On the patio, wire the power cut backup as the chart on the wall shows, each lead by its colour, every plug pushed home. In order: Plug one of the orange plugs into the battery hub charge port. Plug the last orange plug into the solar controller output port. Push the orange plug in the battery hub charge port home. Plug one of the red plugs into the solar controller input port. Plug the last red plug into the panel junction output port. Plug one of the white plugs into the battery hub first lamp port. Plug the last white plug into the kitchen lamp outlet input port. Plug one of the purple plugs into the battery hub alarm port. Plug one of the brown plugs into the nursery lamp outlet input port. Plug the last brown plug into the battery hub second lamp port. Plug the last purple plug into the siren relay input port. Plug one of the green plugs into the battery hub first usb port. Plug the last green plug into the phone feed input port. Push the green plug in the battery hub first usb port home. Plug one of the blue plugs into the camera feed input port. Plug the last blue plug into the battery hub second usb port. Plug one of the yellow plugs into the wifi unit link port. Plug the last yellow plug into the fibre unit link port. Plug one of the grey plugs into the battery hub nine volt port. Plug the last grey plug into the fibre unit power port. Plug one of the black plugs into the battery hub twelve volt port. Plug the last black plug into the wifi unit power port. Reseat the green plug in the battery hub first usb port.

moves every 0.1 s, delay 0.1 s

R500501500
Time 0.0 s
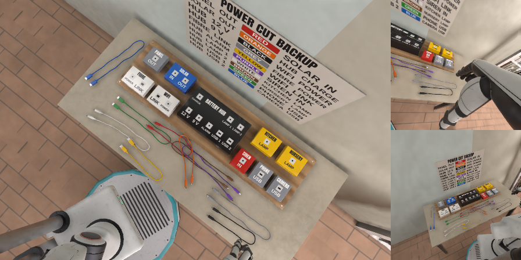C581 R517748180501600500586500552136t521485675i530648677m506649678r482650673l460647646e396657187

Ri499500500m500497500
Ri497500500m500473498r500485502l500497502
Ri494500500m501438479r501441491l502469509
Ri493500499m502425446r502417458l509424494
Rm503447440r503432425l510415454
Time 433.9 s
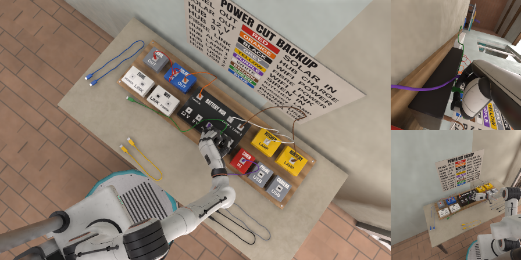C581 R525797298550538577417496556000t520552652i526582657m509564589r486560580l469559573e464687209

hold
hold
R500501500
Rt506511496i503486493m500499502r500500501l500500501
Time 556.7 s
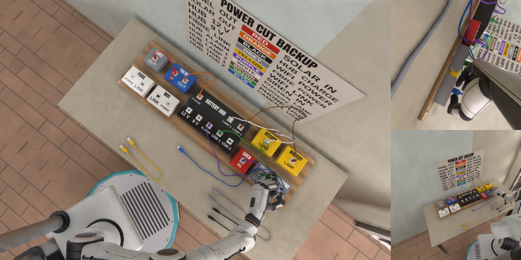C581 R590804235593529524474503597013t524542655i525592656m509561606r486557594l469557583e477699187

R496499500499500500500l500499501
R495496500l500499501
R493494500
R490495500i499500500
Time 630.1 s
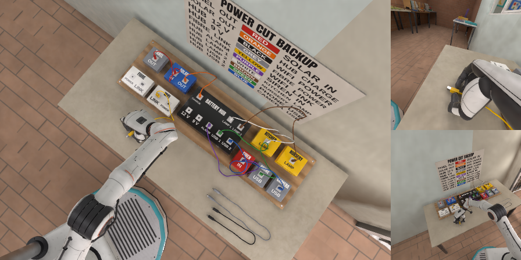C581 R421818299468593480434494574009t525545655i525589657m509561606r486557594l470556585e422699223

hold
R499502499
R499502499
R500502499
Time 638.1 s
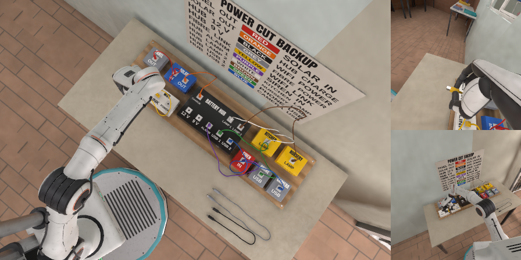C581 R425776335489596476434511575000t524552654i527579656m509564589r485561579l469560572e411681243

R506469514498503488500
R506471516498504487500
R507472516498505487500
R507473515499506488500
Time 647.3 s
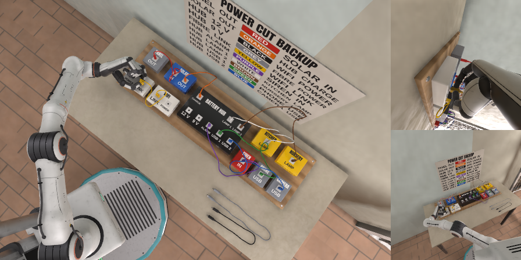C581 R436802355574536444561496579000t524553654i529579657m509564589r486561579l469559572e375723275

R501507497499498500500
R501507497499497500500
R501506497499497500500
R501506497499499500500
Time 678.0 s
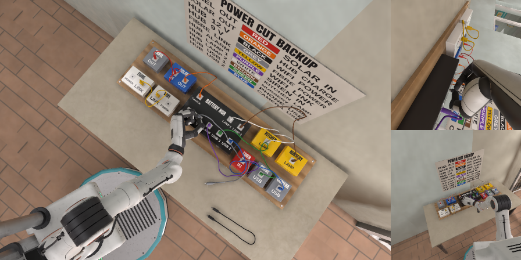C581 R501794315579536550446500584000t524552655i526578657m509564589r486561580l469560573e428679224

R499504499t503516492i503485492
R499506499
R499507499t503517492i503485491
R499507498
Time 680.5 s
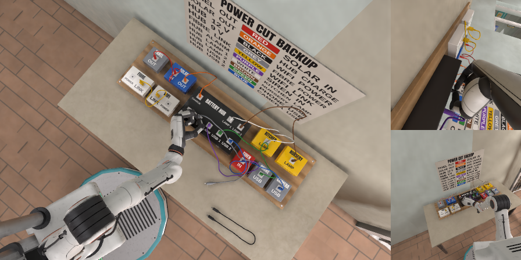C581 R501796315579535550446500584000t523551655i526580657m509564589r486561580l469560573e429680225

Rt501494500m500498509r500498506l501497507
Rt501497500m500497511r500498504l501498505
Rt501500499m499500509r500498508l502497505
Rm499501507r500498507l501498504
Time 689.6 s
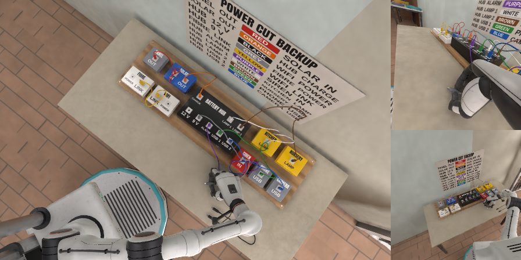C581 R514819241463593503492493599001t525550655i526583657m509561605r486557594l470555584e460706197

hold
Rt500499500i500500499
Rt500501499i500498498m500500499
Rt500504498i501495497m500500496r500500496l500501497
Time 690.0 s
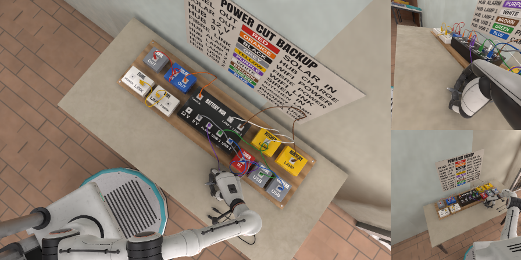C581 R514819241463593503492493599000t525551655i526580657m509562605r486557594l470555584e460706197

Rt500506497i501493497m500499495l501501496
Rt500504498i500496498m500500495r500500496
Rt500503499i500498499m500500495r500500496l501501497
Rm500500496r500500496l500500497
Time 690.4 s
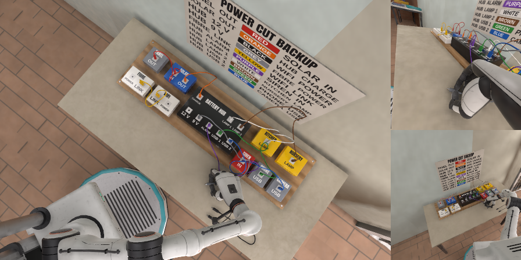C581 R514819241463593503492493599000t525552654i526578656m509561599r486557589l470556581e460706197

Rm500501496r500501496l500500497
R499502499m500501497l500501497
Rr499502498
hold
hold
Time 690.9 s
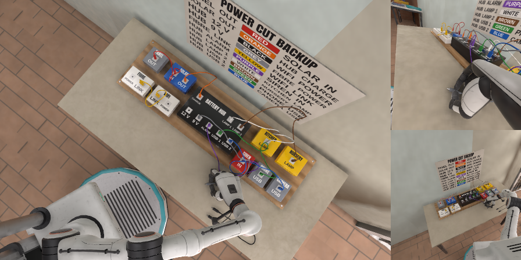C581 R514819241463593503492493599000t525552654i526579656m509562595r486559585l469557577e460706197

hold
Rm500500501r500500501l500499501
hold
hold
Rm500500501
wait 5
R500499500m500500501r500500501l501500501
R500497500
R499495500
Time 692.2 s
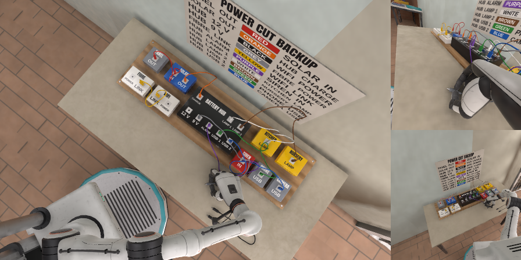C581 R514818241463593503492493599000t525552654i526579656m509562596r486559586l469557577e460706197

R499493500t501504499i501496499r500500499l501500499
R499491500t500503499i500497499m500501497r500501497l500501498
R499490500l500501497
R499489500m500501497r500501497
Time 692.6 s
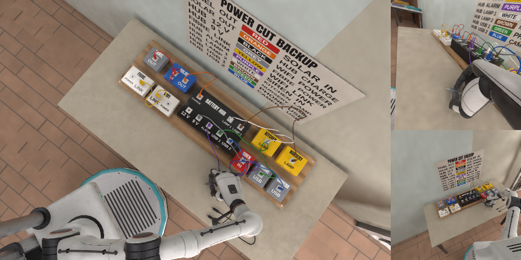C581 R514815241463593503492493599000t525552654i526579657m509563594r486559584l469558576e459704197

R499488500m500500498
R499487500
R499487499
R500489499
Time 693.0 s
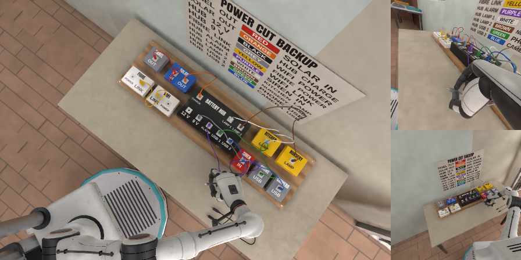C581 R514809241463593503492493599000t525552654i526579657m509563592r486560582l469558575e457701197

R500492500
hold
R499499500
hold
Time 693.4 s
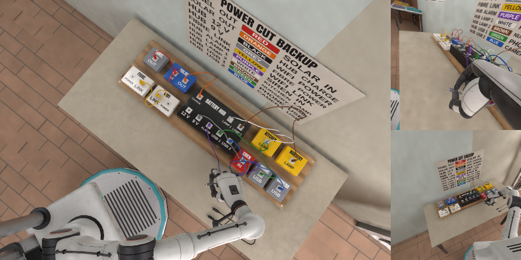C581 R514806241463593503492493599000t525552654i526579657m509563592r486560582l469558575e456699197

hold
R500498501501501499500
R501493502502501498500
R502486503504501496500
R503480504505501495500
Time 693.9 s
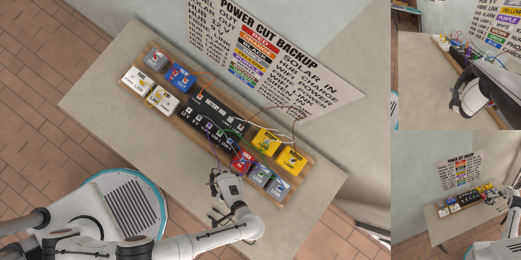C581 R514803241465593506493491599000t525552654i526579657m509563592r486560582l469558575e455697196

R504476505506501494500
R505475505506501493500
R505473505506501493500
R505470505507501493500
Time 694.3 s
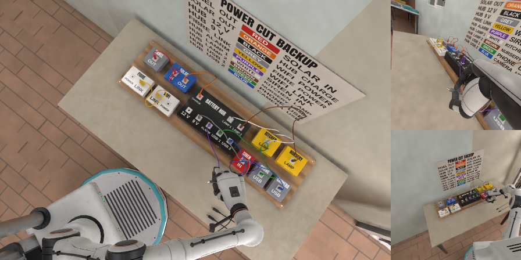C581 R517792244474596514493483598000t525552654i526579657m509563592r486560582l469558575e451691195

R505471506507501492500
R505471507507501492500t501504498i501496499m500500499r499501499l501501499
R504473508507501492500i501497499
R503474509508501492500i501496498
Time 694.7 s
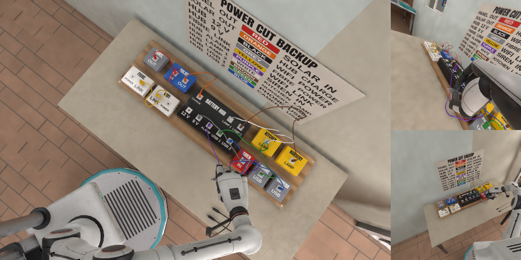C581 R520779247486596525492474596000t525552654i526578657m509563591r486560582l469559574e444683194

R502475512508500492500i500497498
R502475515509500491500
R501476517510501490500
R501477517509501491500i501496498m500501499r500501499l500500499
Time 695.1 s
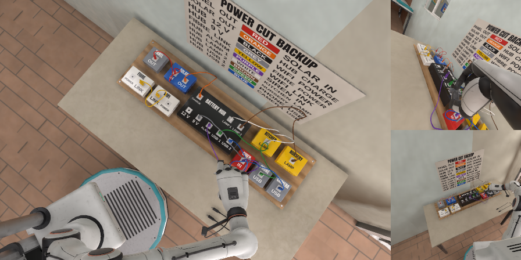C581 R522767254500593536489464592000t525552654i526578657m509563591r485560581l469559574e438678193

R500478516509501491500t501505498i501495498
R499479516508501491500t500504498i500497499
R499478516508501491500i500496499r500500499
R499478517508501491500i500497499
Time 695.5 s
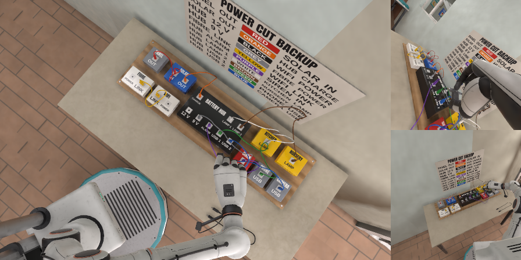C581 R523757262513587547484455588000t525552654i526578657m509564590r486561581l469559573e432673194

R499478516508501491500i501496498
R500480515508501491500i501497498
R500489509505500494500
R499497503502500498500l501500501
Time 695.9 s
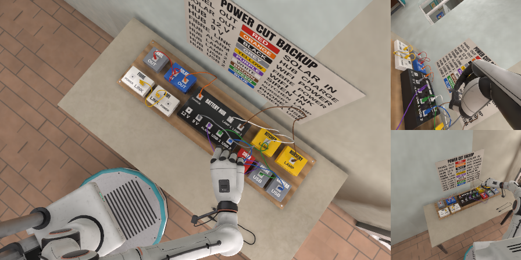C581 R523747269525579556479448583000t525552654i526578657m509564590r486561580l469559573e427669194

hold
Rm500500501r500500501
hold
hold
hold
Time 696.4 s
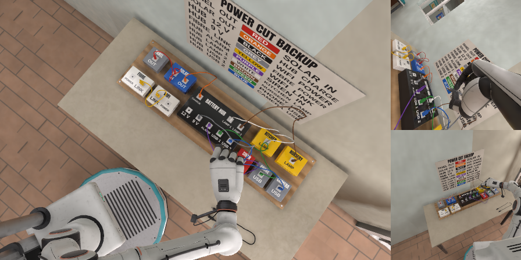C581 R523747269526578557479447582000t525552654i526578657m509564591r486561581l469559574e426669194

hold
R501498502501500499500
R503495504502501497500
R505489507503501495500
R507484509504501493500
R509479511506502491500
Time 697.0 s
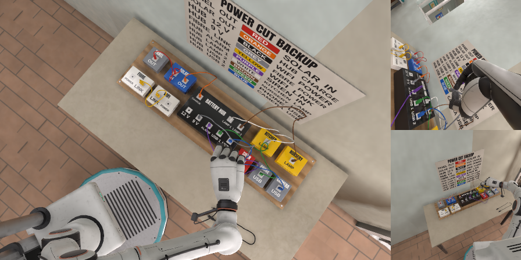C581 R525744271529576559477446581000t525552654i526578657m509564591r486561581l469559574e426669195

R510477512506502490500t501504498
R510477512506502490500
R510477513506502490500r500500499
R509477514506503490500i500496498
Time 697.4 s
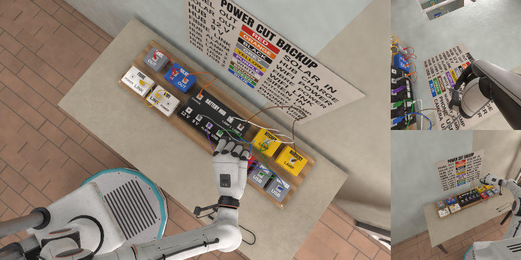C581 R530733277541566564472443577000t525552654i526578657m509564591r486561581l469559574e424668196

R509477515506503490500i500497499m500500499l500500499
R507478516506503490500i501496498
R504479517507502491500t501505498i501495498
R500481519507502491500t501506497m500500499r500501499
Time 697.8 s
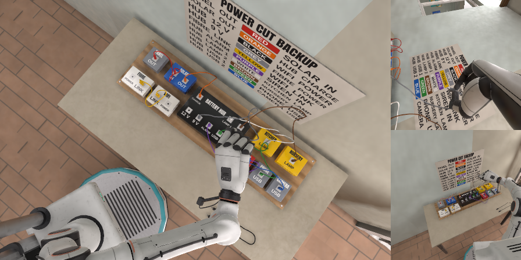C581 R535722284552553567466441573000t525552654i526578657m509564590r486561580l469559573e422667197

R497483522506502491500t501507497i501494497
R495484524506503492500t501508496i501493496
R495484526506503492500t501507497i501494497
R494485526506502492500t501506497i501495497
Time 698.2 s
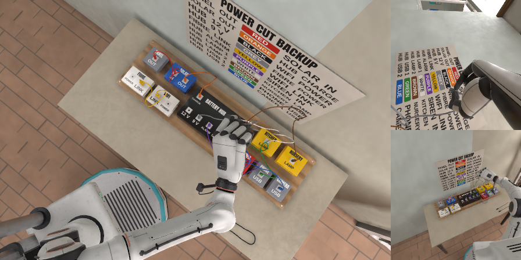C581 R534713293560540569461439569000t525552654i526578657m510564589r486561580l469559573e420666200

R492488524505502493500t501507497i501494497
R487492523505502494500t501508496
R484496522504502496500i501493497
R489499512502501498500
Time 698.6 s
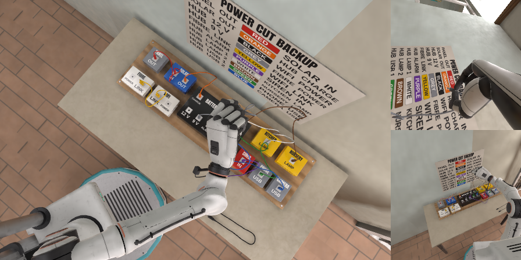C581 R531707304566529570457438566000t525552654i526578657m510564589r486561580l469559573e418666203

Ri501494497
R499501499t501507497
Rt500504498i500497498r499500499
Rm500500501r499500500
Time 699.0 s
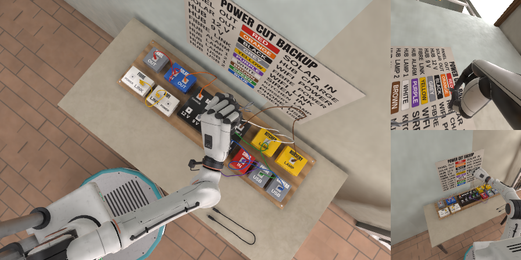C581 R529706308567526569457438565000t525552654i526578657m510564589r486561580l469559573e416665204

Rl501500501
Rm500500502r500499501
hold
R498501501
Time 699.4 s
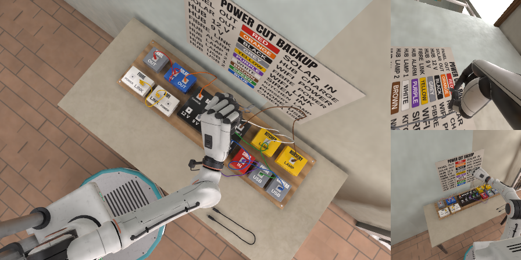C581 R528706308567526569457438565000t525552654i526578657m510564590r485561580l469559573e416665204

R491501510501501499500
R483502520502502498500
R478503525503502497500
R478503524503502497500i501497499
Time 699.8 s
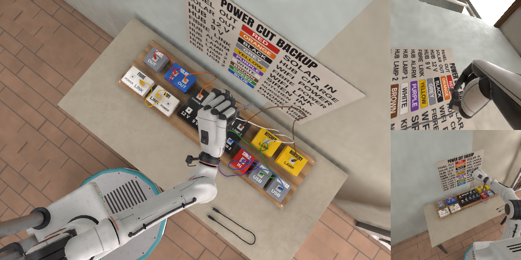C581 R525706312568524569457438565000t525552654i526578657m510564591r486560581l469559573e414665205

R478502523502501497500
R476502523501501497500
R477503524501502497500
R478503524
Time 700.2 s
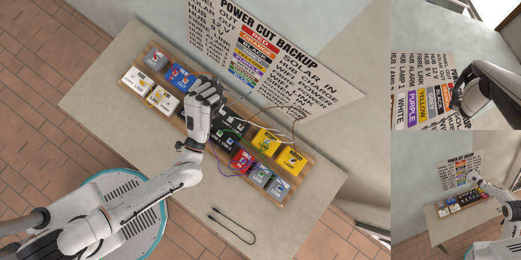C581 R516707323571519568456437564000t525552654i527578657m510564591r486560581l469559573e411664207

R478505523501501498500
R477507522500501498500
R478511520499502498500
R478513518499502499500
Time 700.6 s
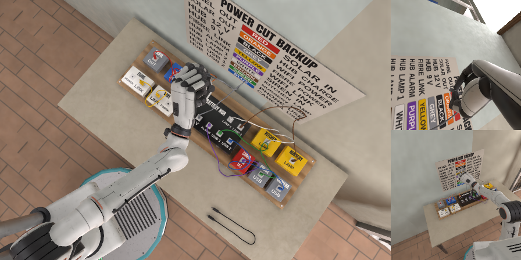C581 R506709333573517566455438565000t525552654i527578657m510564591r486560581l469559573e408664211

R478515517498502499500
R477515516t501504498
R477517517498501499500m500500499
R478518517497502499500
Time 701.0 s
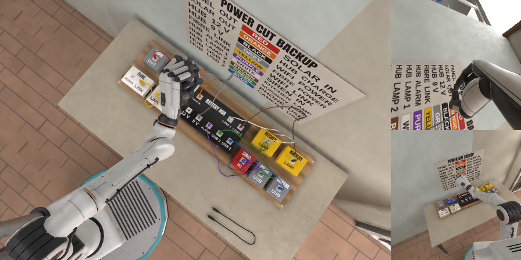C581 R497714341575517563457441568000t525552654i527578657m510564591r486560581l469559573e405664214

R478518517497502499500
R477516517497501499500
R477516517497501499500i500497499m500500501
R477515517497501499500
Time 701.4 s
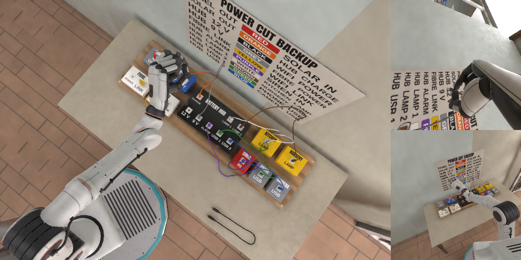C581 R487722349578519560458444571000t525552654i527578657m510564590r486560581l469559573e403665218

R477515518497501499500
R478515517496501499500
R477516517496501499500
R477515515496501498500i501496498m500500499
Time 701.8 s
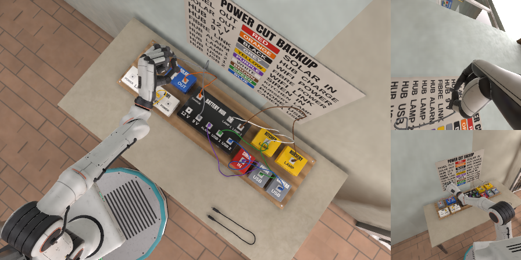C581 R478728357579520558458449575000t525552654i526578657m510564591r486560581l469559573e401666222

R477518513495501499500i500497498r500501499
R478520510495500499500r500501500
R478521506495500499500i500497499m500500501
R477522504494501499500
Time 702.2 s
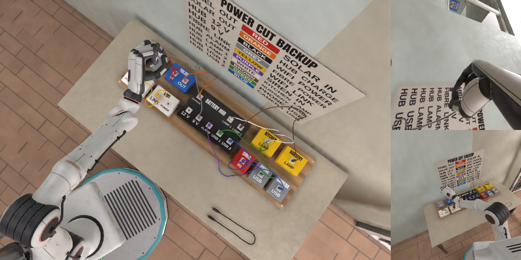C581 R468735363581523555459455579000t525552654i526578657m510564590r486561581l469559573e399667227

R476523505494501499500
R477523505494500500500
R477523504494500500500
R478522503494500499500r500499500
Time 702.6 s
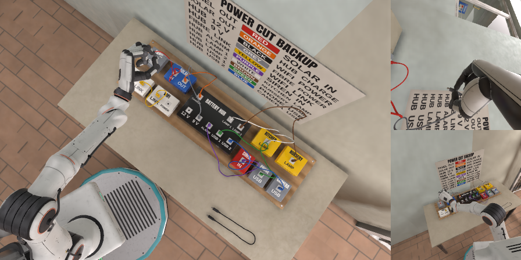C581 R458745365581526552459463583000t525552654i526578657m510564591r486561581l469559573e396668230

R478523504494500499500
R478523504493500499500
R478522504493500499500
R477522503494499499500
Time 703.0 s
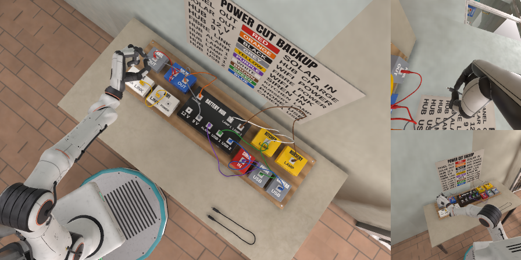C581 R448755367582530548459472587000t525552654i526578657m510564591r486560581l469559573e393670234

R477523503494499499500
R479523503494499499500
R479524502493499499500
R481526499494499499500
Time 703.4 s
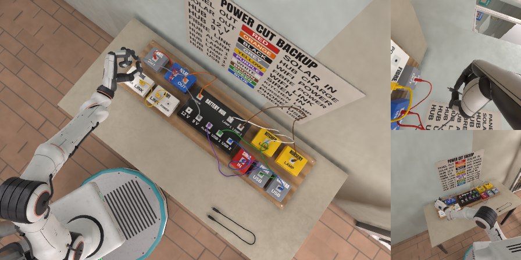C581 R439765368582532546458481589000t525552654i526578657m510564591r486560581l469559573e390672238

R483526498495498499500
R485527497494498500500m500500499
R485527496494498500500
R486526496495498501500t500504498
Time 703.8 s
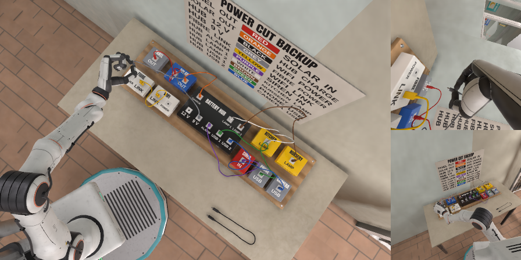C581 R431776368582535545456490589000t525552654i526578657m510564591r486560581l469559573e387675242

R487527496495498501500m500500501
R489523496496499500500
R492518497497499500500
R494512498498499500500
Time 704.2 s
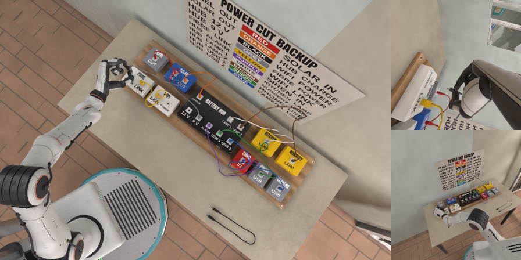C581 R425787366581539544454496589000t525552654i526578657m510564591r486560581l469559573e386678246

Ri501496498
R499502499i501497498
hold
hold
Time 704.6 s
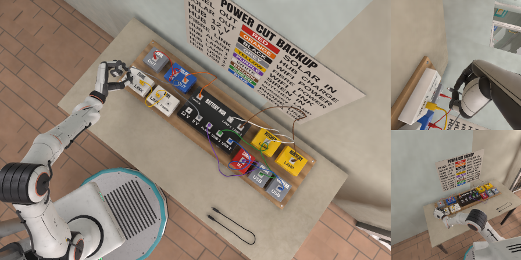C581 R424790366581539544453498588000t525552654i526578657m510564591r486560581l469559573e385679248

hold
hold
R501500499
hold
hold
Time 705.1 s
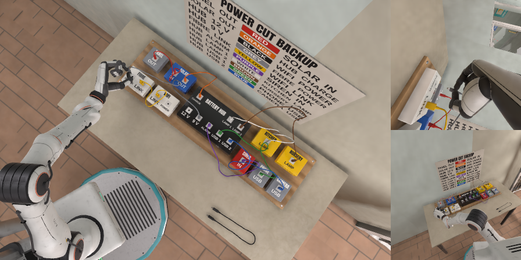C581 R424790366581539544453498588000t525552654i526578657m510564591r486560581l469559573e385679247

hold
R500502499
R500504499
R500507499500501499500
R499509499
R499510499500500498500
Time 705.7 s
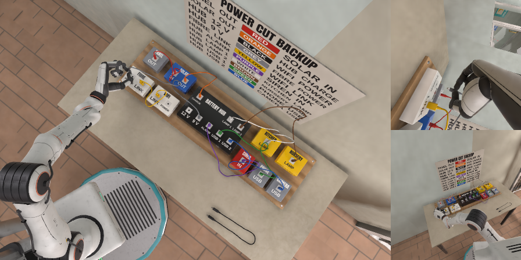C581 R424791366581539543454498589000t525552654i526578657m510564591r486560581l469559573e385680248

R500510499
R500511499501500499500
R500511499501500499500
R499510499
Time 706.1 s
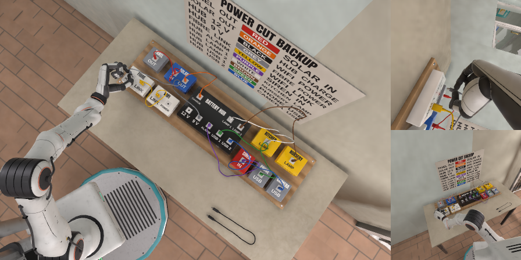C581 R424795366582537543454499589000t525552654i526578657m510564591r486560581l469559573e385682251

R499509499500500498500
R499506499
R500505499
hold
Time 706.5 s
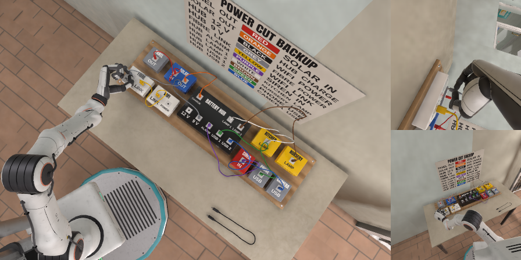C581 R423798366583535543454500589000t525552654i526578657m510564591r486560581l469559573e384685254

hold
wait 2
R500501499
R500502499
hold
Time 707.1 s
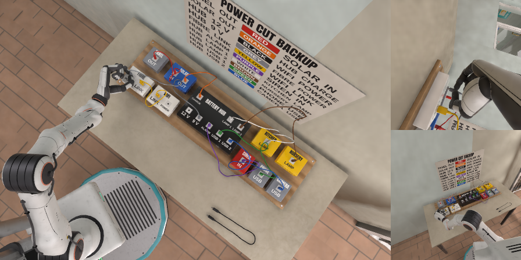C581 R423799366583535543454500589000t525552654i526578657m510564591r486560581l469559573e385685254

R501502499
R501502499
hold
R500502499
